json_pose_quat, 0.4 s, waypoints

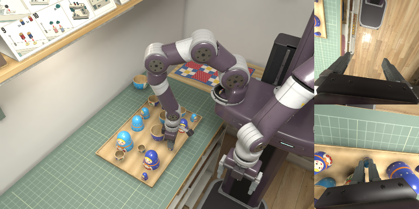R 163 -370 47, 0 0 -100, 96 28 0, 16. L 349 -29 299, 0 0 -100, 0 100 0, 94. Base. Camera 862 0 1071, -60 -39 -69, -55 84 0
{"right": {"position": [0.163, -0.370, 0.047], "rotation": [0.002, -0.600, -0.800, -0.001], "gripper": 0.016}, "left": {"position": [0.349, -0.029, 0.299], "rotation": [0.001, 0.000, -1.000, -0.001], "gripper": 0.094}, "base": [0.000, 0.000, 0.000]}

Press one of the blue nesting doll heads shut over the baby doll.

{"right": {"gripper": 0.031}, "left": {"position": [0.349, -0.028, 0.298], "rotation": [0.000, 0.000, -1.000, -0.001]}}
